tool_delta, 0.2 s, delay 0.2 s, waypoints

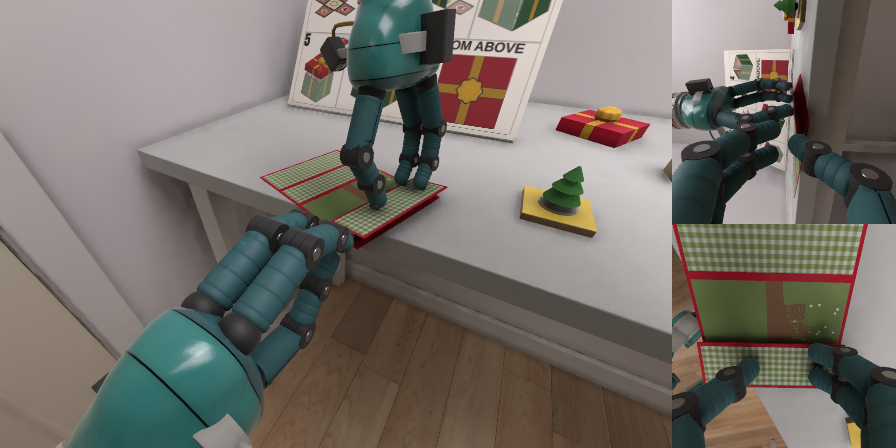R 59 141 248, 11 99 -13, 70 1 71, 40, tips 0 -29 146, 12 28 147, -12 28 147. L -9 143 149, 50 0 87, 0 100 0, 6, tips 0 12 145, 12 -11 146, -12 -12 146. Base. Head 8 38. Camera 170, 0 62 79, 100 0 0

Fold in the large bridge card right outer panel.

R500500498500500500501t500500500i500501500m500500500 L500500500500500501499t500500500i500500500m500500500 B500500500 E499500
